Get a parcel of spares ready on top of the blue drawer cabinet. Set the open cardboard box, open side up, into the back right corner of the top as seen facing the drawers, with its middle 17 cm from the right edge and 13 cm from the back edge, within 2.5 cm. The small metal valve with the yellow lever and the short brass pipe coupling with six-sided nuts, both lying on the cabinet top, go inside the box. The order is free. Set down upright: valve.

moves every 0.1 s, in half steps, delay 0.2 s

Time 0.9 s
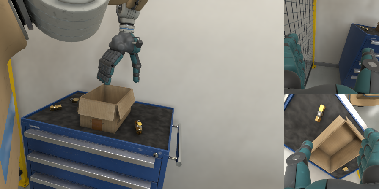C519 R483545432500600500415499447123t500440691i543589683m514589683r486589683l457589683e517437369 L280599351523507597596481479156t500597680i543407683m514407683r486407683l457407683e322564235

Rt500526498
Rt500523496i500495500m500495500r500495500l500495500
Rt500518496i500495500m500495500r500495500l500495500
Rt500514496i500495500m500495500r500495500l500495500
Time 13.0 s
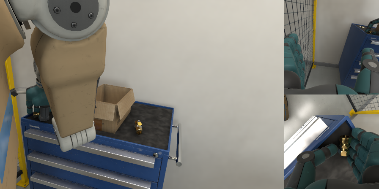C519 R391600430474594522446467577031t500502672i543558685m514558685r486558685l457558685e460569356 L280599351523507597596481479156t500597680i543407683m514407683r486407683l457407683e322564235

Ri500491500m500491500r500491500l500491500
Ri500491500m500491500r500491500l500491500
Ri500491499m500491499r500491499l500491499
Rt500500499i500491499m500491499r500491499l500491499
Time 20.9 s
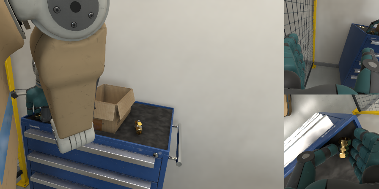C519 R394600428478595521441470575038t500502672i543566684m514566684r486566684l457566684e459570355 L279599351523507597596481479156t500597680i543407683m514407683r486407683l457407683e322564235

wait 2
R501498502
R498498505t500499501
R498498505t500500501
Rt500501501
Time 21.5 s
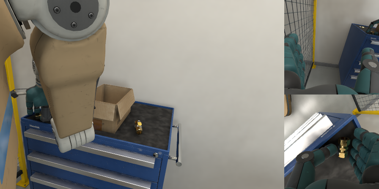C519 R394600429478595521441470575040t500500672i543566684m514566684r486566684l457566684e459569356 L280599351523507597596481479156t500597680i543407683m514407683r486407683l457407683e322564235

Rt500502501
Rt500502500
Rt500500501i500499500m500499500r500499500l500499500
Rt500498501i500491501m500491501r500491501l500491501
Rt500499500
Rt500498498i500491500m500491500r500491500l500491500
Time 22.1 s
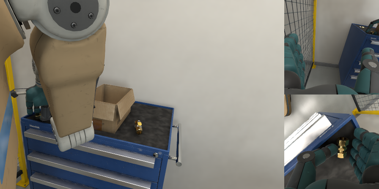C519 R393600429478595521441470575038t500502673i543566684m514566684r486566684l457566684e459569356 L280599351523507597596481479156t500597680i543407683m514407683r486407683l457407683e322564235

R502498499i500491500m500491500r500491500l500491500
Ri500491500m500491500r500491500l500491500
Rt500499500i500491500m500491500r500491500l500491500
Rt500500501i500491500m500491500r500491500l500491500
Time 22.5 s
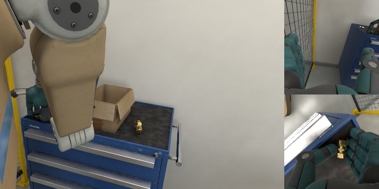C519 R393600429478595521441470575027t500501671i543554684m514554684r486554684l457554684e458569356 L280599351523507597596481479156t500597680i543407683m514407683r486407683l457407683e322564235

Ri500491499m500491499r500491499l500491499
Rt500502502i500491499m500491499r500491499l500491499
Rt500504501i500491499m500491499r500491499l500491499
Ri500491499m500491499r500491499l500491499
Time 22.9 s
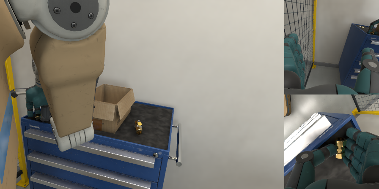C519 R393600429478595521441470575020t500500672i543546684m514546684r486546684l457546684e458569356 L280599351523507597596481479156t500597680i543407683m514407683r486407683l457407683e322564235

Rt500506499
Rt500506499i500491499m500491499r500491499l500491499
R504500499
R504494499
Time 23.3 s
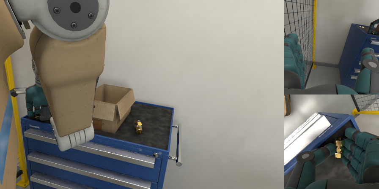C519 R393599430478595522441469574018t500499675i543543684m514543684r486543684l457543684e458569356 L280599351523507597596481479156t500597680i543407683m514407683r486407683l457407683e322564235

R506482500
R509466501500502500500
R517450505506506504500
R526438507509510507500i500497500m500497500r500497500l500497500
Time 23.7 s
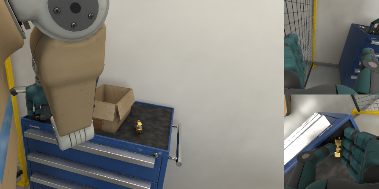C519 R394597430478595522441470575014t500499676i543539684m514539684r486539684l457539684e459568358 L279599351523507597596481479156t500597680i543407683m514407683r486407683l457407683e322564235

R539430513514514508500
R545430518517518511500i500499500m500499500r500499500l500499500
R532458512509514507500t500501500
R512486504
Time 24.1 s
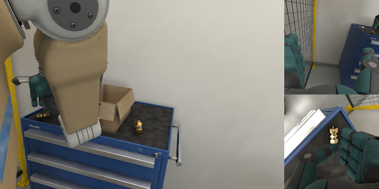C519 R400583432475592532450460577005t500504674i543534683m514534683r486534683l457534683e467568360 L280599351523507597596481479156t500597680i543407683m514407683r486407683l457407683e322564235

R501498502500500500500
R500498500
hold
R506498498
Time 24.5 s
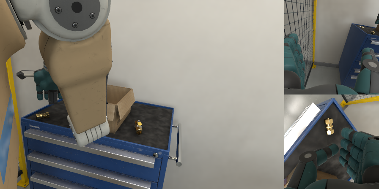C519 R402580433474590535454457577004t500505674i543534683m514534683r486534683l457534683e468567361 L279599351523507597596481479156t500597680i543407683m514407683r486407683l457407683e322564235

R504496499t500493501i500509501m500509501r500509501l500509501
Rt500494501
R502498499t500494501i500509501m500509501r500509501l500509501
Rt500493502i500509501m500509501r500509501l500509501
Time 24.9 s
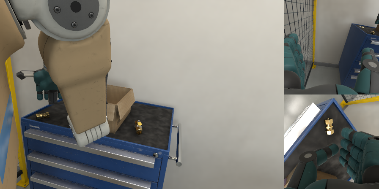C519 R402579433474590535454457577010t500503674i543538684m514538684r486538684l457538684e468567361 L280599351523507597596481479156t500597680i543407683m514407683r486407683l457407683e322564235

Rt500492502i500508500m500508500r500508500l500508500
Rt500492502i500507500m500507500r500507500l500507500
Rt500492502i500506500m500506500r500506500l500506500
Rt500492501i500506499m500506499r500506499l500506499
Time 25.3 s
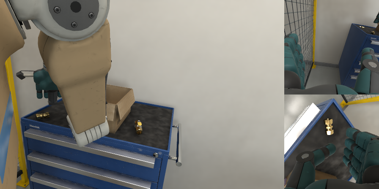C519 R402580433474590535454457577025t500497676i543547685m514547685r486547685l457547685e468568361 L279599351523507597596481479156t500597680i543407683m514407683r486407683l457407683e322564235

Rt500492501i500506499m500506499r500506499l500506499
Rt500492502i500506499m500506499r500506499l500506499
Rt500491502
Rt500491502
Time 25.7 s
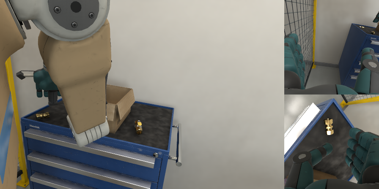C519 R402580433474590535454457577043t500487677i543556684m514556684r486556684l457556684e468568361 L280599351523507597596481479156t500597680i543407683m514407683r486407683l457407683e322564235

Rt500491501
R502498499501504504500t500491501
R499500498503512509500t500491501
R497502497503520514500t500491501
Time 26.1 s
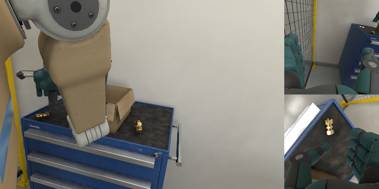C519 R402580433474590535454456577054t500478679i543558684m514558684r486558684l457558684e468568360 L280599351523507597596481479156t500597680i543407683m514407683r486407683l457407683e322564235

R492502496506528521500t500491501
R490504495505534526500t500491501
R490508495503540526500t500491500
R488508496500544528500t500491500
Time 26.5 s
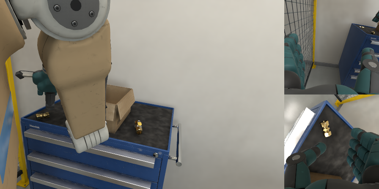C519 R400580433469585543475450583063t500469680i543558684m514558684r486558684l457558684e469572353 L280599351523507597596481479156t500597680i543407683m514407683r486407683l457407683e322564235

R486506497495544527500t500493500
R486506497489544523500
R487506499484544519500
R485504499478544516500
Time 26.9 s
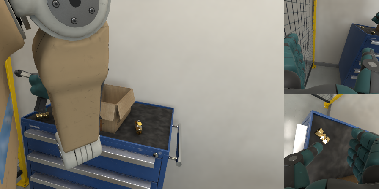C519 R397582433468580551514451586072t500461680i543558684m514558684r486558684l457558684e464574345 L279599351523507597596481479156t500597680i543407683m514407683r486407683l457407683e322564235

R485502499476542511500
R487500499474542505500
R487500500471542502500
R489500500470542498500
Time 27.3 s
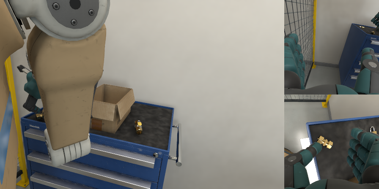C519 R393584432475585546547470583073t500460680i543558684m514558684r486558684l457558684e455571349 L280599351523507597596481479156t500597680i543407683m514407683r486407683l457407683e322564235

R492500501470538494500
R492498501475532494500
R494498500480526497500
R497498499486518497500
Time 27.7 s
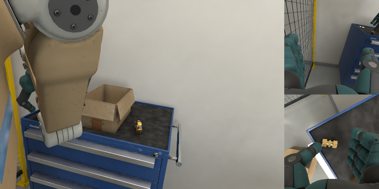C519 R390585432488595530571487570073t500460680i543558684m514558684r486558684l457558684e448564360 L279599351523507597596481479156t500597680i543407683m514407683r486407683l457407683e322564235

hold
hold
R502504499497500499500
R502514499492500496500
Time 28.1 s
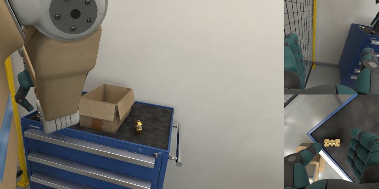C519 R389585432493597523578491562073t500460680i543558684m514558684r486558684l457558684e446561363 L280599351523507597596481479156t500597680i543407683m514407683r486407683l457407683e322564235

R503520501490500495500
R503522501489500493500 L503496501
R503522501491500493500
R505518502491500493500
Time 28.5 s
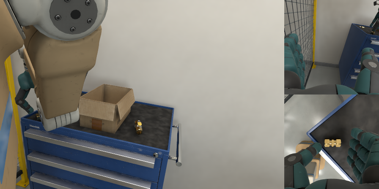C519 R389589433496598517578493563073t500460680i543558684m514558684r486558684l457558684e444559366 L279599351523507597596481479156t500597680i543407683m514407683r486407683l457407683e322564235

R510512503492502495500
R513506506495502498500
R516502509497500499500
R517500511499500498500
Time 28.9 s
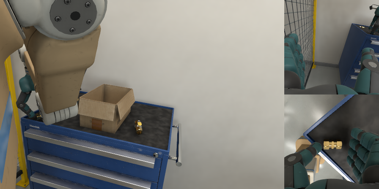C519 R389594433501599510578493563073t500460680i543558684m514558684r486558684l457558684e443556369 L279599351523507597596481479156t500597680i543407683m514407683r486407683l457407683e322564235

R516498509
R516498509500500500500
R514498508
R510498505
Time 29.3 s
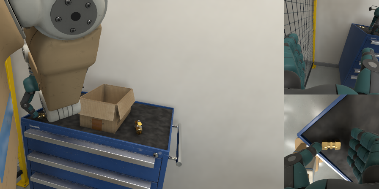C519 R392594436502600509578492563073t500459680i543558684m514558684r486558684l457558684e445556371 L279599351523507597596481479156t500597680i543407683m514407683r486407683l457407683e322564235

R507498502
hold
hold
hold
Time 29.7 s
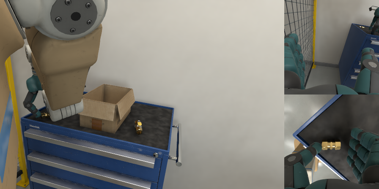C519 R394595437502600509578493563073t500459680i543558684m514558684r486558684l457558684e446555371 L279599351523507597596481479156t500597680i543407683m514407683r486407683l457407683e322564235

R503502497
R503506497
R503506497
R501504497
R502504499
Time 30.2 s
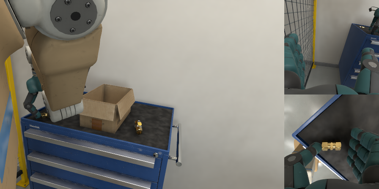C519 R394596437502600509578493563073t500459680i543558684m514558684r486558684l457558684e446556371 L279599351523507597596481479156t500597680i543407683m514407683r486407683l457407683e322564235

R504504499
R504504499
R504496499
R504496499t500499500
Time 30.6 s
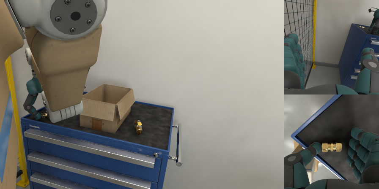C519 R394597437502600509578493563073t500460680i543558684m514558684r486558684l457558684e446556370 L279599351523507597596481479156t500597680i543407683m514407683r486407683l457407683e322564235

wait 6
R502496499
hold
hold
hold
Ri500488500m500488500r500488500l500488500
Ri500492501m500492501r500492501l500492501
Ri500493501m500493501r500493501l500493501
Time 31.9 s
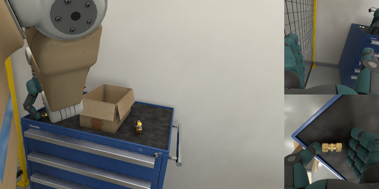C519 R394597437502600509578493563073t500459680i543558684m514558684r486558684l457558684e446556370 L279599351523507597596481479156t500597680i543407683m514407683r486407683l457407683e322564235

Ri500494501m500494501r500494501l500494501
Ri500493501m500493501r500493501l500493501
Ri500493501m500493501r500493501l500493501
Ri500492500m500492500r500492500l500492500
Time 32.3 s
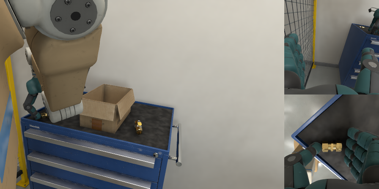C519 R393597437502600509578493563063t500459680i543548685m514548685r486548685l457548685e446556370 L279599351523507597596481479156t500597680i543407683m514407683r486407683l457407683e322564235

Ri500492500m500492500r500492500l500492500
Ri500492500m500492500r500492500l500492500
Ri500492500m500492500r500492500l500492500
Ri500492500m500492500r500492500l500492500
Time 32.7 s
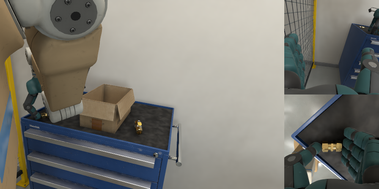C519 R394597437502600509578493563054t500459680i543539685m514539685r486539685l457539685e446556370 L279599351523507597596481479156t500597680i543407683m514407683r486407683l457407683e322564235

Ri500492500m500492500r500492500l500492500
Ri500490498m500490498r500490498l500490498
Rt500503500i500493500m500493500r500493500l500493500
Rt500506500i500493500m500493500r500493500l500493500
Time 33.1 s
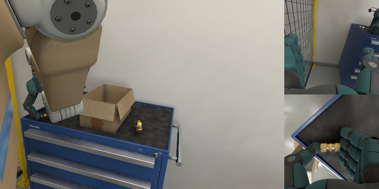C519 R394597437502600509578493563048t500457681i543531685m514531685r486531685l457531685e446556370 L279599351523507597596481479156t500597680i543407683m514407683r486407683l457407683e322564235

Rt500510499i500494500m500493500r500494500l500494500
Rt500513498i500492499m500492499r500492499l500492499
Rt500517497i500492498m500492498r500492498l500492498
Rt500519496
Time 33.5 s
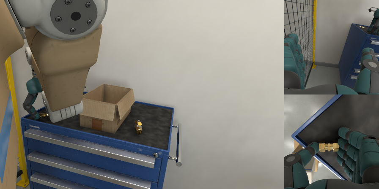C519 R394597437502600509578492563046t500455681i543527686m514527686r486527686l457527686e446556370 L279599351523507597596481479156t500597680i543407683m514407683r486407683l457407683e322564235

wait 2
Rt500504500
Rt500507499
Rt500511499
Rt500516498
R504498499t500518497
R504494499t500519496
R504488499503500501500
R504476499506500504500
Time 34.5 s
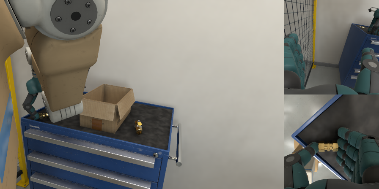C519 R394597437502600509578493563046t500454681i543526686m514526686r486526686l457526686e446556370 L279599351523507597596481479156t500597680i543407683m514407683r486407683l457407683e322564235

R506464498509498507500
R508452504514496510500
R512444508519496512500
R516436515523494515500
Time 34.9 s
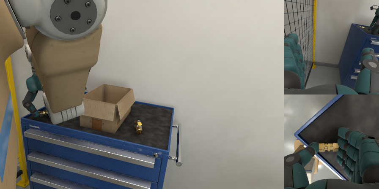C519 R394591437498599515577492563046t500455680i543526686m514527686r486527686l457526686e449558369 L279599351523507597596481479156t500597680i543407683m514407683r486407683l457407683e322564235

R520434520525492516500
R525432523527492516500
R536432523526490512500
R551436522520490508500
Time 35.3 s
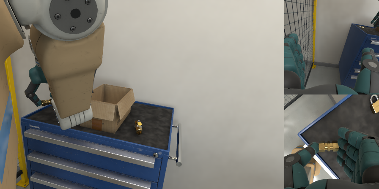C519 R397577441486594532575489565046t500455680i543527686m514527686r486527686l457526686e458561369 L279599351523507597596481479156t500597680i543407683m514407683r486407683l457407683e322564235

R566442518513488501500
R581448513505488496500
R593450510501488491500
R601450508498488488500
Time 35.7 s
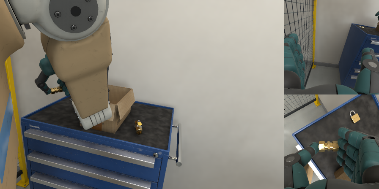C519 R409564445479588543570482569046t500455680i543527686m514527686r486527686l457526686e476557375 L280599351523507597596481479156t500597680i543407683m514407683r486407683l457407683e322564235

R605454506495488487500
R604456504495488487500
R602462505493488488500
R596474501487488488500
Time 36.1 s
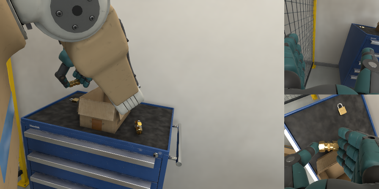C519 R430554446483590541561477576046t500455680i543527686m514527686r486527686l457527686e502542382 L280599351523507597596481479156t500597680i543407683m514407683r486407683l457407683e322564235

R587490498481490490500
R575506496478490493500
R564520494477490496500
R548522493480492497500
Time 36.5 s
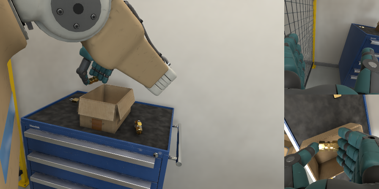C519 R450551447488595530552481583046t500455680i543527686m514527686r486527686l457527686e520526382 L280599351523507597596481479156t500597680i543407683m514407683r486407683l457407683e322564235

R536518493482494498500
R519508495490498497500
hold
hold
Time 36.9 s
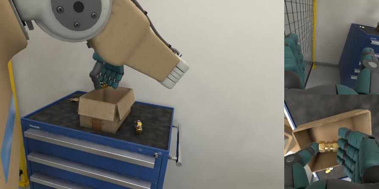C519 R460557446488598515546492588046t500455680i543527686m514527686r486527686l457527686e523523381 L280599351523507597596481479156t500597680i543407683m514407683r486407683l457407683e322564235

R500494496
hold
hold
R500496496
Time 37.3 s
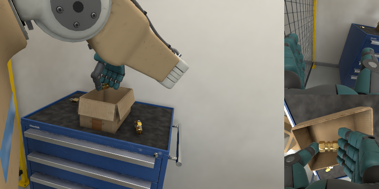C519 R460557446489598515546492588046t500455680i543527686m514527686r486527686l457527686e523523381 L280599351523507597596481479156t500597680i543407683m514407683r486407683l457407683e322564235

R498494494
hold
R500496496
hold
hold
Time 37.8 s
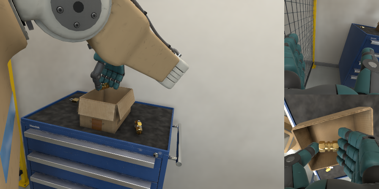C519 R460557445489598515546492588046t500455680i543527686m514527686r486527686l457527686e523524381 L280599351523507597596481479156t500597680i543407683m514407683r486407683l457407683e322564235

R502508495
R502522495
R502534495
R503542497
R499550498501498502500
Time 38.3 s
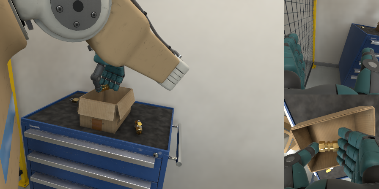C519 R460561445489598515546492588046t500455680i543527686m514527686r486527686l457527686e523526380 L280599351523507597596481479156t500597680i543407683m514407683r486407683l457407683e322564235

R498556501
R494560502
R493560505
R493558505
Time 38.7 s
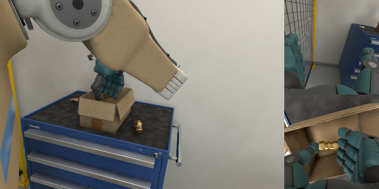C519 R460573446488598514546492589046t500455680i543527686m514527686r486527686l457527686e520535376 L280599351523507597596481479156t500597680i543407683m514407683r486407683l457407683e322564235

R495554504
R495548504
R494540502
R496530501
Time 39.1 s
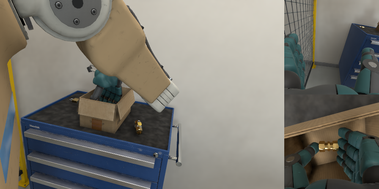C519 R458587448488598514546493589046t500455680i543527686m514527686r486527686l457527686e515543373 L280599351523507597596481479156t500597680i543407683m514407683r486407683l457407683e322564235

R498522501
R500516500
R499510498
R499506498
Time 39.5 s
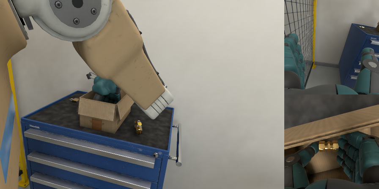C519 R457594449488598515546492589046t500455680i543527686m514527686r486527686l457527686e512547372 L280599351523507597596481479156t500597680i543407683m514407683r486407683l457407683e322564235

R499504498
hold
Rt500506500
Rt500509500
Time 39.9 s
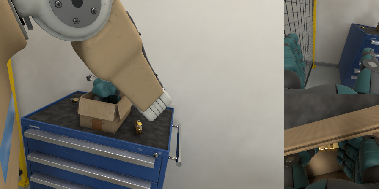C519 R457596449489598515546492588046t500455680i543527686m514527686r486527686l457527686e512548372 L280599351523507597596481479156t500597680i543407683m514407683r486407683l457407683e322564235

Rt500513499
Rt500497500i500507500m500507500r500507500l500507500
Rt500488500
Rt500483500
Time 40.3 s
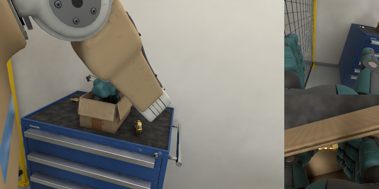C519 R457596449489598515546492589047t500454681i543526686m514526686r486526686l457526686e511548372 L280599351523507597596481479156t500597680i543407683m514407683r486407683l457407683e322564235

Rt500484499i500507500m500507500r500507500l500507500
Rt500494499i500507500m500507500r500507500l500507500
Rt500501499i500508500m500508500r500508500l500508500
Rt500504500i500509500m500509500r500509500l500508500
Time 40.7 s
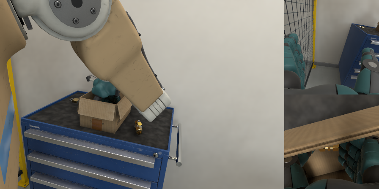C519 R457596449489598515546492588068t500440681i543534686m514534686r486534686l457534686e511548371 L280599351523507597596481479156t500597680i543407683m514407683r486407683l457407683e322564235

Ri500508500m500509500r500509500l500508500
hold
Ri500500501m500500501r500500501l500500501
Rt500502500i500495500m500496500r500496500l500495500
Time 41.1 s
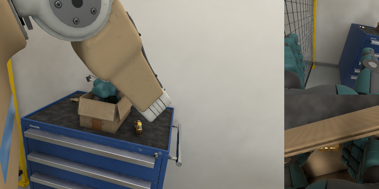C519 R457596449489598515546492588076t500442681i543544686m514544686r486544686l457544686e512548371 L280599351523507597596481479156t500597680i543407683m514407683r486407683l457407683e322564235

Ri500494500m500494500r500494500l500494500
R501498497t500501500i500491500m500491500r500491500l500491500
Ri500491500m500491500r500491500l500491500
Ri500492500m500492500r500492500l500492500
